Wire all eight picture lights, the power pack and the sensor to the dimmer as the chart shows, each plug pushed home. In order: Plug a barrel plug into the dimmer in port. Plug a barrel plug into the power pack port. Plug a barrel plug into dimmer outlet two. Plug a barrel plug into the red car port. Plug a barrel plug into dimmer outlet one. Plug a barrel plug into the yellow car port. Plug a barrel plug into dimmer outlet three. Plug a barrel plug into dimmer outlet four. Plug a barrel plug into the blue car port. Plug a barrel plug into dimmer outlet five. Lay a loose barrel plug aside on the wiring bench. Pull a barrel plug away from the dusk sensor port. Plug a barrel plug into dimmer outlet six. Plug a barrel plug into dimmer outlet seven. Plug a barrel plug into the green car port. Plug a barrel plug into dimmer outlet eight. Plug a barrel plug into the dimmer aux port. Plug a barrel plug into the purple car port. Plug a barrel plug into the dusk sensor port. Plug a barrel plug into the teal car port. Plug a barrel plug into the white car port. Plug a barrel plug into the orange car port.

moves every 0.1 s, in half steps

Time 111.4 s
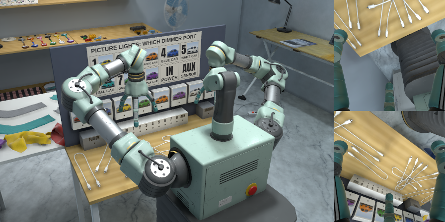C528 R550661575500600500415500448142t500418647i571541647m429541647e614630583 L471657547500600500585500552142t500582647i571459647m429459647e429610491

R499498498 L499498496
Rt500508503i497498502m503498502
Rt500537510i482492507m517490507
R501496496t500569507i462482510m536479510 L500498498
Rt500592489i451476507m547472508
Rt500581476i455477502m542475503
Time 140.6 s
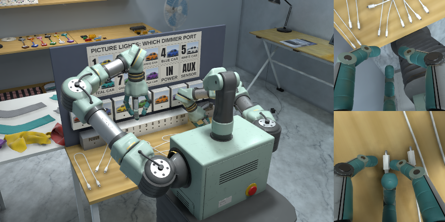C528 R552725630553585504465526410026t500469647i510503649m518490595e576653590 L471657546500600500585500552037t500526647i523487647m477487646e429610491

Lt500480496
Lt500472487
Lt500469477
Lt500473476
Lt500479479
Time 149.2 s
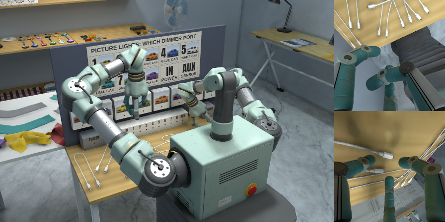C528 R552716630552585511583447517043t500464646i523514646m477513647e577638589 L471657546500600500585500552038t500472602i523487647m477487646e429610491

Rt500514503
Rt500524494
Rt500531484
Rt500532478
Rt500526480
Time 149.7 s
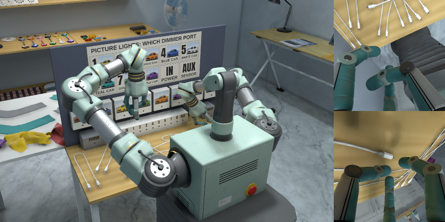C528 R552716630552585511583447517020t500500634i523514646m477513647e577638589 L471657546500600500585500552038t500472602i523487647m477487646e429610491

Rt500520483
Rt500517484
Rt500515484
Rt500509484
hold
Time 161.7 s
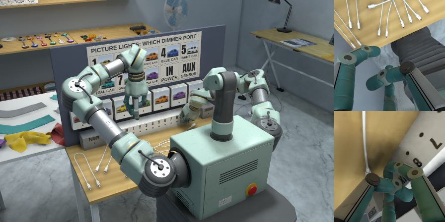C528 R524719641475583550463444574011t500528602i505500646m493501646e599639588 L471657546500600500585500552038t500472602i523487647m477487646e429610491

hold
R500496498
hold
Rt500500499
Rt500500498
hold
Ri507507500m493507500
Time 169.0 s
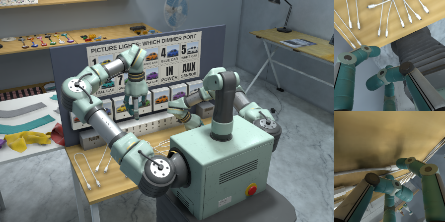C528 R548726618564574519571433521033t500529602i519511646m480512647e569645588 L471657546500600500585500552038t500472602i523487647m477487646e429610491

R499508498
R501506496
R500502498
hold
Ri501501500
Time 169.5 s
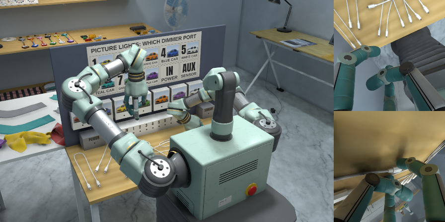C528 R548727618565574518571433521034t500529602i520512646m480512647e568646588 L471657546500600500585500552038t500472602i523487647m477487646e429610491

hold
Ri502500501
Ri500500501
hold
Ri499499500
Ri499498499
Ri501499499m508495500
Ri491494501m509494501
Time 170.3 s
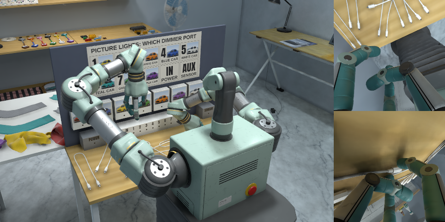C528 R548727618565574518571433521033t500529602i520512647m482512647e568646588 L471657546500600500585500552038t500472602i523487647m477487646e429610491

hold
Rm508492500
Rm507491500
Rm506489499
Ri498497499m507487498
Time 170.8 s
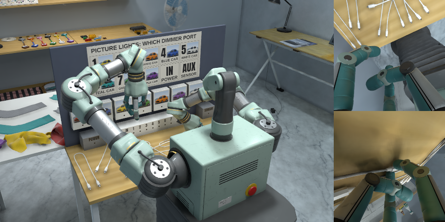C528 R548726617565574518571433521023t500528603i513508649m488509651e567646588 L470657546500600500585500552038t500472602i523487647m477487646e429610491

hold
Ri498499499
R504508501501500502500i498500499m505487496
hold
hold
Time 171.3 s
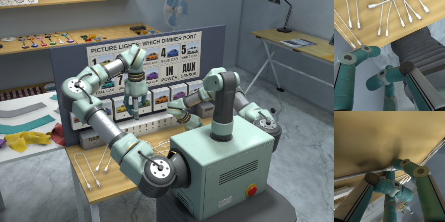C528 R548726617565574518571433520023t500529602i514508649m489508651e567646588 L470657546500600500585500552038t500472602i523487647m477487646e429610491

Ri498501500m505487495
Rm506486495
hold
Ri497499500
Ri496498500
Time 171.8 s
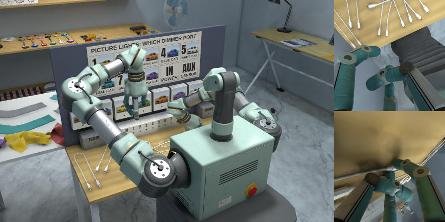C528 R548726617565574518571433520023t500529602i514509650m489508651e567646588 L470657546500600500585500552038t500472602i523487647m477487646e429610491

hold
R504506499i496499500
R504502499
R504496499m506485494
R504490499m506486495
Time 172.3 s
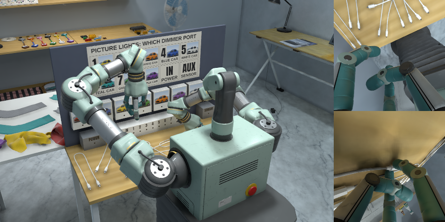C528 R548725618565574518571433520022t500528603i513508651m489505651e568645588 L470657546500600500585500552038t500472602i523487647m477487646e429610491

R502484499m506488495
R500478498i496500499m506492497
R500472498i496498499m503498499
R500470498i496496499m503497499e502492500
R501474496
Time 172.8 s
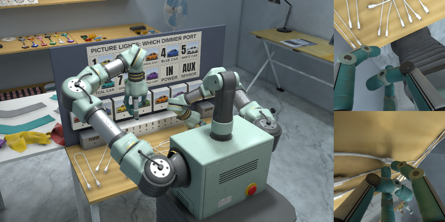C528 R548720618564574519572433520015t500528603i508506650m494495647e569642588 L470657546500600500585500552038t500472602i523487647m477487646e429610491

R500478498
R500482498t500500498
R500486498
R500490498t500500499
hold
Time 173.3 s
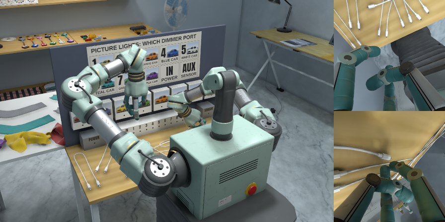C528 R548718618564574519572433520014t500529601i507504649m495493647e570640588 L470657546500600500585500552038t500472602i523487647m477487646e429610491

Rt500500501
Rt500500502
Rt500500501
hold
hold
Rt500500499i509505500m497507500
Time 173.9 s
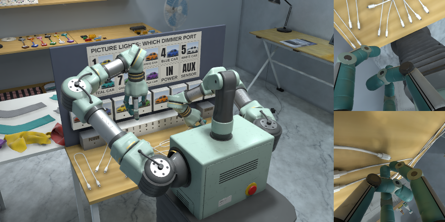C528 R548718618564574519572433520014t500529602i507504649m495493647e570640588 L471657546500600500585500552038t500472602i523487647m477487646e429610491

Rm494511501
Rt500499499i509505500m494511501
Ri509505499m493509500
Ri507504498m492507499
Rt500500501i504502498m492506499
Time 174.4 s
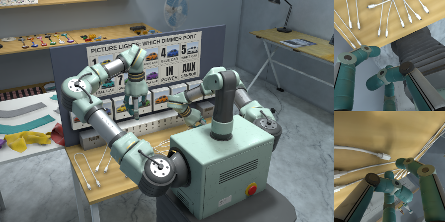C528 R548718618564574519572433520027t500528601i519511648m487507646e570640588 L471657546500600500585500552038t500472602i523487647m477487646e429610491

Rm492505500
Ri500500499
hold
hold
hold
hold
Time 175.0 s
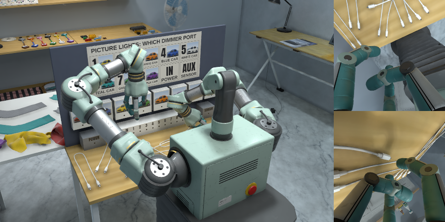C528 R548718618564574519572433520033t500528602i519511647m481511646e570640588 L471657546500600500585500552038t500472602i523487647m477487646e429610491

hold
R500500498500504500500
R500504500500506500500
R500508500500510500500
R500512502500514500500
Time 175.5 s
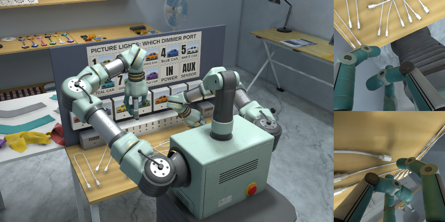C528 R548719618565574516572433517033t500528602i519511647m481511646e569641588 L471657546500600500585500552038t500472602i523487647m477487646e429610491

R500514502500516500500
R499518504500514500500
R498520501500508500500
R498522500500504500500
R500520498
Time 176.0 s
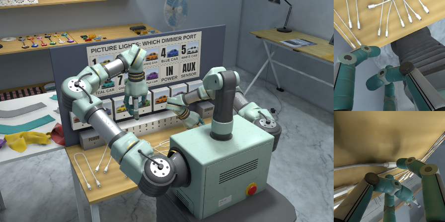C528 R548724619566574510573433512033t500528602i519511647m481511646e566646588 L471657546500600500585500552038t500472602i523487647m477487646e429610491

R502516499
R502510499
R500508498
hold
hold
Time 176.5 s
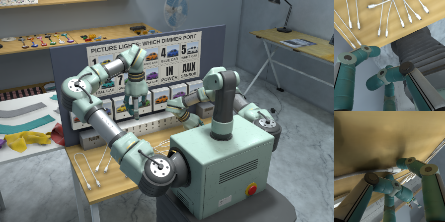C528 R548727619566574510573433511033t500528602i519511647m481511646e566648588 L471657546500600500585500552038t500472602i523487647m477487646e429610491

hold
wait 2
Ri492495500m508496500
hold
hold
Ri491493498m509494499
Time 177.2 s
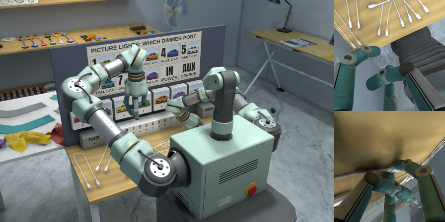C528 R548726619566574510573433511024t500528602i514509647m487509647e566648588 L471657546500600500585500552038t500472602i523487647m477487646e429610491

Ri490492497m509493498
Ri489490496m509491497
Ri490490495m509491496
Ri490491493m509491494
Ri493493494m507493494
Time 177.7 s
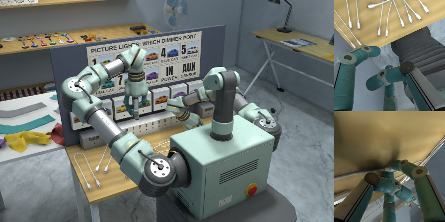C528 R548726619566574510573433511020t500528602i511505647m488506648e565648588 L471657546500600500585500552038t500472602i523487647m477487646e429610491

Ri496496495m504495495
Ri498498496m503498496
Ri499500496m503498496
Ri499501498m504499496
Ri499501500m505498497
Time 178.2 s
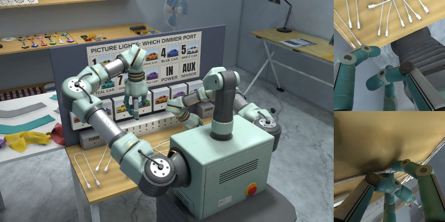C528 R548726619566574510573433511021t500528602i512506644m488507645e565648588 L470657546500600500585500552038t500472602i523487647m477487646e429610491

R501500496i499502502m505498498
Ri497501503m505497500
Ri495499502m505497502
Rt500500499i494497501m506496501
Ri494496500m504497502
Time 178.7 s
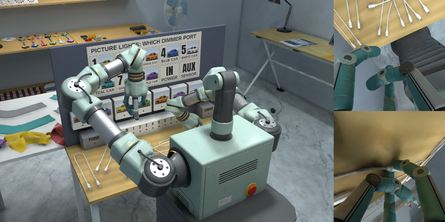C528 R547726619566574510573433511021t500528602i512508649m489507648e565648588 L470657546500600500585500552038t500472602i523487647m477487646e429610491

R505500497t500500499i493496498m503497500
R507498497i493495495m502497498
R507496497i498498496m498499497
R505490497t500500501i502501498m494503499
R502484499i504504498m493506499
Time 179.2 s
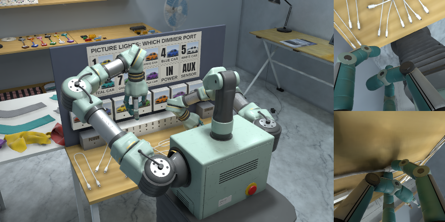C528 R548725619566574510573433512022t500528601i512506647m486506647e566647588 L471657547500600500585500552038t500472602i523487647m477487646e429610491

R500476498i503504498m497507498
R500474498t500500501i500501499m502502499
R501474496i498499501m504498500
R501478496t500500499m504496500
R501480496m503497500
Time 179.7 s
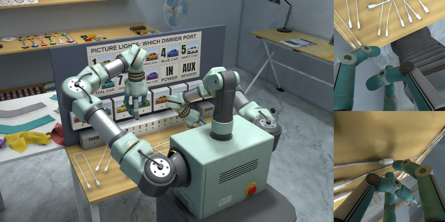C528 R548720619566574510573433512023t500528602i512508647m487508646e567644588 L471657546500600500585500552038t500472602i523487647m477487646e429610491

R500484498
R500488498
Rt500500501
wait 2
Ri506503500m494503501
Rm494503500
